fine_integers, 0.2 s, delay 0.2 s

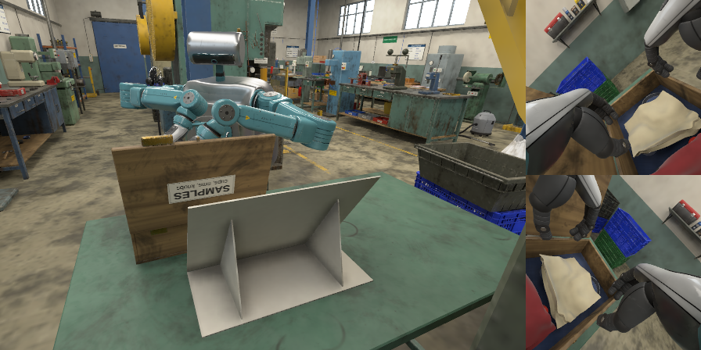R 454 100 168, 1 0 -100, 97 -24 1, 41, tips 15 19 125, 21 74 125, 4 74 125. L 530 240 179, 1 -4 -100, -84 54 -3, 41, tips 16 -19 124, 21 -75 125, 4 -75 125. Base. Camera 1024 780 502, -79 -48 -38, -52 85 2
45440,10036,16758,24669,19344,27,4058,1526,1880,12482,2139,7447,12510,408,7429,12534,52957,24007,17885,15057,-27391,639,4050,1557,-1912,12410,2108,-7466,12510,403,-7459,12491,0,0,0

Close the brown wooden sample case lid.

45169,6659,17386,23969,20287,2,4053,1522,1891,12482,2143,7453,12508,414,7444,12467,52568,23876,21970,17554,-25179,2594,4041,1562,-1845,12423,2103,-7454,12504,437,-7428,12433,-1,-1,0
